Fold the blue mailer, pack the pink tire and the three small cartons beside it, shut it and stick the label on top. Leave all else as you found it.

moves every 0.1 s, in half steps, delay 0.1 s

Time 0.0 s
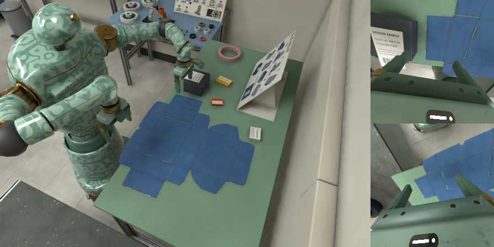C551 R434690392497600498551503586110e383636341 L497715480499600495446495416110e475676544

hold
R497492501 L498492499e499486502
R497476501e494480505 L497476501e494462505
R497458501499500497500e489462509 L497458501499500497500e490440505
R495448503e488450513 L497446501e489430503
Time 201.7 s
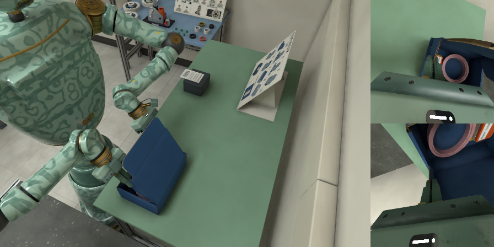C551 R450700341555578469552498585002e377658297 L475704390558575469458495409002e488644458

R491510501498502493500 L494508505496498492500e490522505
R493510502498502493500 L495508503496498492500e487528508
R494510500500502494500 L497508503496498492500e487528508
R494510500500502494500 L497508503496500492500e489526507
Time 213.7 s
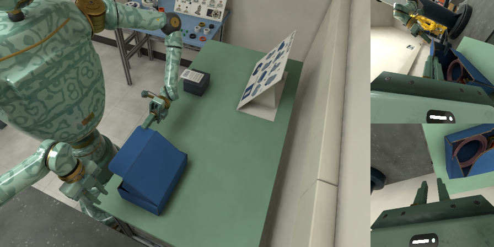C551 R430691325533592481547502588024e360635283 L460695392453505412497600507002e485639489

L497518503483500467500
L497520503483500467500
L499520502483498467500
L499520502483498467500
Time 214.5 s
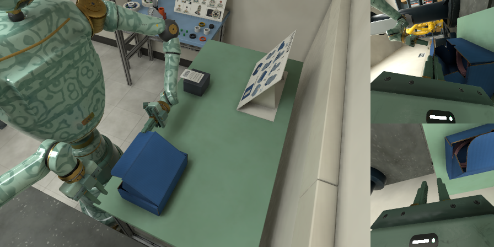C551 R430691325533593481547502588024e360635284 L459701393456505410542589485002e482646488

L501518496483500467500
L503516497483500467500
L504516499483500467500
L505514497483500467500
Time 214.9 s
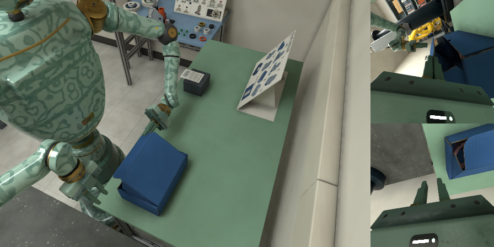C551 R430691325533593481547502588024e360635284 L460705392457505410562575475002e481650487

L507514498483500467500
L508514496484500470500
L508514496482500469500
L508512496482500469500
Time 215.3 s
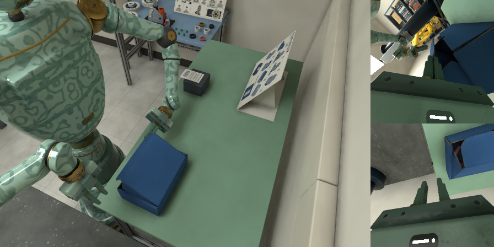C551 R430691325533593481547502588024e360635283 L461708392458505409577555467002e480653486

L510512495483498467500
L508510496486498472500
L505508497488500479500
L505504497492500485500
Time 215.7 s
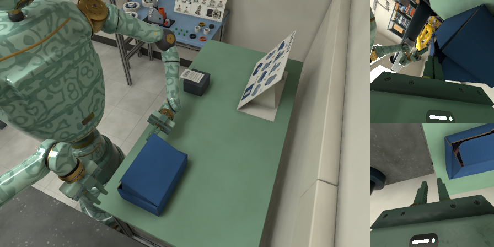C551 R430691325533593481547502588024e360635283 L462710391459504409587533463002e478655485

hold
hold
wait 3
R500502500
hold
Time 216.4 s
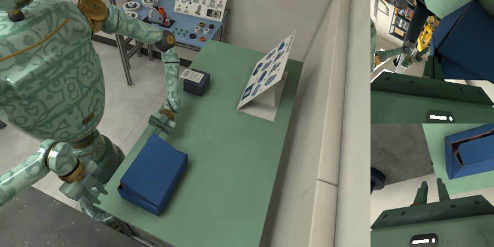C551 R430691325533593481547502588024e360635284 L462711391460504409589526462002e478656484

hold
hold
L498502499499500497500
L498506499495500494500
L496510499496500492500
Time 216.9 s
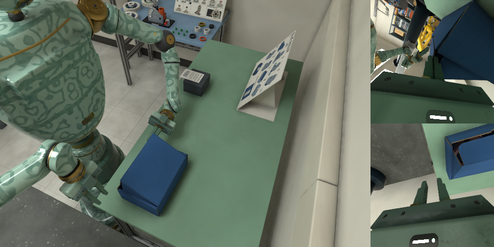C551 R430691325533593481547502588024e360635284 L462711391460504409589526462002e478656484

L496512499494500492500
L498514499494500492500
L500512500496500492500
L500510500497500495500
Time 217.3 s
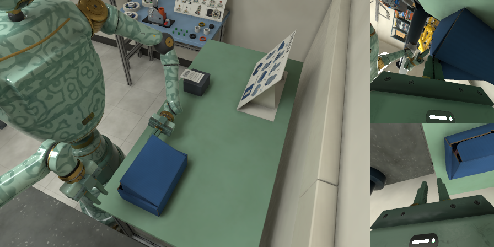C551 R430691325533593481547502588024e360635284 L462714391460503409590519461002e477658483

L498510499497500495500
L498508499
hold
hold
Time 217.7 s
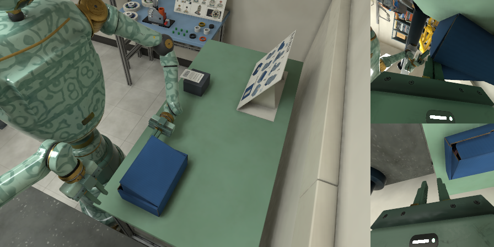C551 R430691325533593481547502588024e360635284 L461715391460503409590516461002e476659482

R512502514501500504476
R525504533504500508500
R541506550507500513500
R550506562507500517500
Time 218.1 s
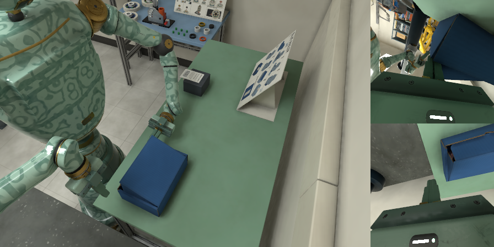C551 R433692330529594483547502588000e366636285 L461715391460503409590516461002e476660482

R556508568507498519500
R560510569509498518500
R560510569509500518500
R558508570508500515500
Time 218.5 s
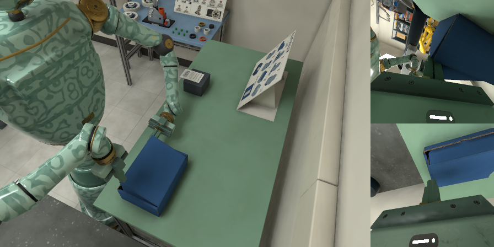C551 R446694344516598488546503589000e387639292 L461715391460503409590516461002e476659482

R552514575505498510500
R543520576
R529526570502500501500
R516528557
